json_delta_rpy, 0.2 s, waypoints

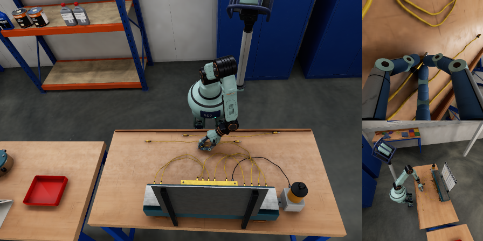R 384 -64 19, 22 -72 -65, -74 -56 37, 9, tips 0 -14 146, 9 5 144, -11 8 146. Base. Camera 1204 -18 1310, -62 -11 -78, -6 99 -10

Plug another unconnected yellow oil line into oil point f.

{"arm": {"position": {"x": -6.2, "y": 0.7, "z": 8.1}, "rotation": {"roll": -0.5, "pitch": 0.1, "yaw": -1.0}, "grip": 0.00, "thumb": {"thumb_x": 0.0, "thumb_y": 2.1, "thumb_z": -0.8}, "index": {"index_x": -0.2, "index_y": -0.3, "index_z": -0.2}, "middle": {"middle_x": 2.0, "middle_y": -4.0, "middle_z": -1.0}}}
